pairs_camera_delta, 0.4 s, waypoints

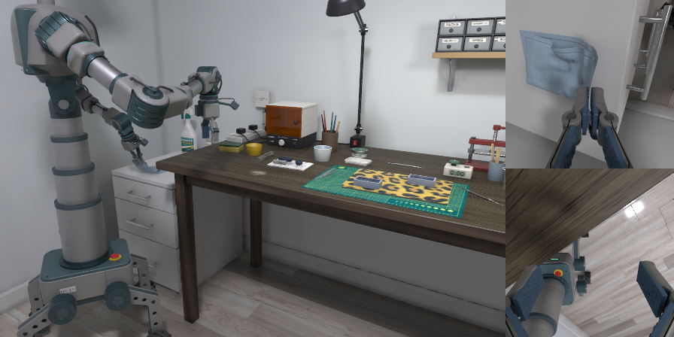R -148 -95 1306, 0 96 29, 40 26 -88, 96. L -537 -33 1792, 21 80 57, -51 59 -63, 2. Base. Camera 1151, 0 -96 -29

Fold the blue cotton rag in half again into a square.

R: position x=+0 y=+0 z=+0 | L: position x=+32 y=-49 z=+36 rotation rx=-21.9 ry=-4.0 rz=+13.9 grip=-2 | base forward=+0 left=+0 turn_left=+0.0
